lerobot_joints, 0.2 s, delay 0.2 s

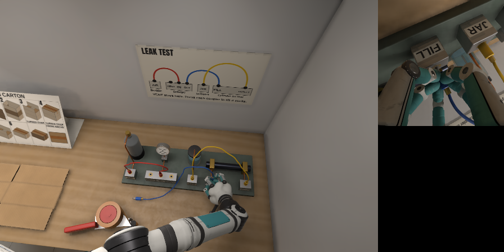R joints 47 79 55 62 61 -125, 671 -374 89, 61 47 -64, 50 39 77, 14, tips 0 -13 142, 9 -3 140, 13 9 143, -13 9 143, -9 -3 140. Torso joints 788. Base. Camera 337 -389 1069, 49 19 -85, 37 -93 0
{"j1.pos": 47.1, "j2.pos": 79.0, "j3.pos": 55.1, "j4.pos": 62.0, "j5.pos": 60.6, "j6.pos": -124.9, "grip.pos": 9, "thumb_x.pos": 0.0, "thumb_y.pos": -13.1, "thumb_z.pos": 141.7, "index_x.pos": 9.4, "index_y.pos": -3.5, "index_z.pos": 139.8, "middle_x.pos": 13.0, "middle_y.pos": 9.4, "middle_z.pos": 142.7, "ring_x.pos": -13.1, "ring_y.pos": 9.4, "ring_z.pos": 142.6, "little_x.pos": -9.1, "little_y.pos": -3.2, "little_z.pos": 139.5, "t1.pos": 787.6, "forward.pos": 0.0, "left.pos": 0.0, "turn_left.pos": 0.0}

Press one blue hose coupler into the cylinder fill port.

{"j1.pos": 47.1, "j2.pos": 78.8, "j3.pos": 55.3, "j4.pos": 62.0, "j5.pos": 60.6, "j6.pos": -124.9, "grip.pos": 0, "thumb_x.pos": 0.0, "thumb_y.pos": -11.2, "thumb_z.pos": 140.9, "index_x.pos": 6.0, "index_y.pos": -1.5, "index_z.pos": 138.4, "middle_x.pos": 3.5, "middle_y.pos": 5.0, "middle_z.pos": 138.1, "ring_x.pos": -3.4, "ring_y.pos": 4.9, "ring_z.pos": 137.9, "little_x.pos": -6.8, "little_y.pos": -2.6, "little_z.pos": 138.9, "t1.pos": 787.6, "forward.pos": 0.1, "left.pos": -0.2, "turn_left.pos": 0.0}
